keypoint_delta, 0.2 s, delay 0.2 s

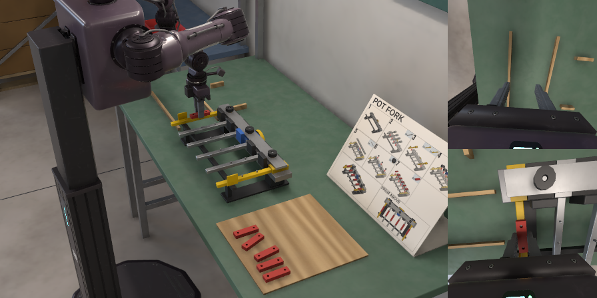R -113 995 1756, 1 100 0, 42 0 -91, 19. L -230 934 1994, 0 100 0, 91 0 41, 54. Base. Camera 1084, -1 55 84, 100 3 0

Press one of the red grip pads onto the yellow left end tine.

R500506501493500518508500483 L501502502500499500500499500 B500500500
